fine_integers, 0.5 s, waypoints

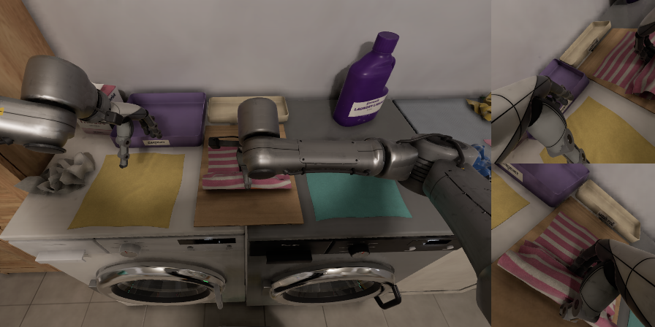R 531 1 40, -27 0 -96, 96 6 -27, 57, tips 13 15 134, 25 88 135, 6 88 135, -11 86 132. L 550 259 132, -10 3 -99, -95 29 11, 104, tips 9 10 133, 25 -113 135, 7 -112 136, -11 -113 131. Base. Head 0 49. Camera 134 2 552, 66 0 -75, 0 -100 0
53104,97,4019,-20058,-21316,2771,5668,1273,1495,13405,2465,8767,13534,639,8799,13539,-1113,8635,13162,55012,25879,13249,18229,-24731,-1257,10370,880,968,13316,2507,-11274,13462,666,-11224,13565,-1147,-11316,13145,0,0,0,2,8514

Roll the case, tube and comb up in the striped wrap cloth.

53104,97,4819,-18728,-19906,4874,3901,1388,2768,13348,2454,7949,13526,635,8194,13525,-1115,8392,13144,55071,25901,13151,18227,-24730,-1246,10370,835,941,13344,2503,-11276,13461,662,-11239,13564,-1142,-11331,13141,4,40,2,5,8518
